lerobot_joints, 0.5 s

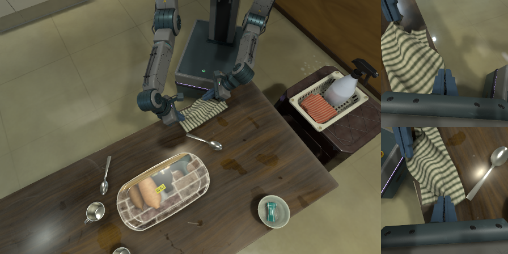R joints 46 -11 45 19 -102 -111, 677 -21 547, -25 41 -88, 85 53 0, 2. L joints 4 -9 97 32 -85 -70, 532 48 514, 25 -65 -72, -94 -33 -3, 2. Torso joints 514. Camera 1104 171 1418, -41 -15 -90, -28 96 -3
{"right_j1.pos": 45.6, "right_j2.pos": -11.3, "right_j3.pos": 44.7, "right_j4.pos": 19.0, "right_j5.pos": -101.7, "right_j6.pos": -111.0, "right_grip.pos": 2, "left_j1.pos": 4.4, "left_j2.pos": -8.5, "left_j3.pos": 97.4, "left_j4.pos": 32.4, "left_j5.pos": -84.9, "left_j6.pos": -70.4, "left_grip.pos": 2, "t1.pos": 513.9}

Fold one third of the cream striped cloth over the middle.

{"right_j1.pos": 45.6, "right_j2.pos": -11.3, "right_j3.pos": 44.7, "right_j4.pos": 19.0, "right_j5.pos": -101.8, "right_j6.pos": -111.0, "right_grip.pos": 0, "left_j1.pos": 4.5, "left_j2.pos": -8.7, "left_j3.pos": 98.5, "left_j4.pos": 32.1, "left_j5.pos": -85.8, "left_j6.pos": -69.8, "left_grip.pos": 3, "t1.pos": 513.9}
